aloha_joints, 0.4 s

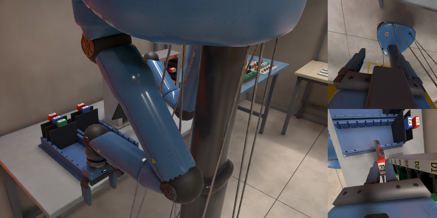R joints 15 4 119 25 -107 84, 491 -234 226, 33 33 -89, 94 -3 34, 20. L joints 0 -49 140 0 -92 0, 151 216 124, 0 0 -100, 0 -100 0, 94. Torso joints 806. Base. Camera -419 608 792, 56 -69 -45, -76 -65 5
[-0.005, -0.849, 2.451, -0.002, -1.604, 0.006, 1.00, 0.265, 0.072, 2.072, 0.433, -1.862, 1.465, 0.21, 0.806, 0.000, 0.000, 0.000]

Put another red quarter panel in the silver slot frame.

[-0.005, -0.849, 2.451, -0.002, -1.603, 0.006, 1.00, 0.612, 0.019, 2.107, 0.647, -1.857, 1.149, 0.00, 0.806, 0.000, 0.000, 0.000]
